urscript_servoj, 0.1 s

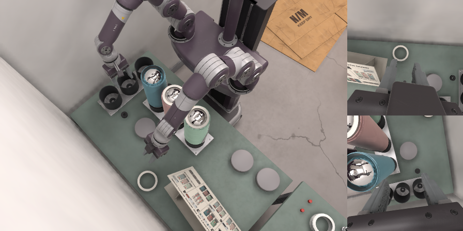R joints 8 27 -11 119 -161 -47 -107, 429 -189 431, 2 24 -97, 100 -7 0, 65. L joints -5 32 9 102 9 8 -11, 579 137 380, 50 -6 -87, -13 -99 0, 34. Torso joints 736. Base. Camera 652 427 1574, -22 -27 -94, -72 70 -4
servoj([0.1409, 0.4709, -0.1855, 2.0761, -2.8100, -0.8195, -1.8719]) # right
rq_move(80) # right
servoj([-0.0871, 0.5520, 0.1536, 1.7747, 0.1534, 0.1350, -0.1876]) # left
rq_move(164) # left
set_torso([0.736])
set_base([0.000, 0.000, 0.0000])

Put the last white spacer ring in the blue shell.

servoj([0.1377, 0.4657, -0.1854, 2.0814, -2.8108, -0.8172, -1.8685]) # right
servoj([-0.0848, 0.5463, 0.1574, 1.7781, 0.1699, 0.1326, -0.2055]) # left
set_base([0.024, -0.033, 0.0003])
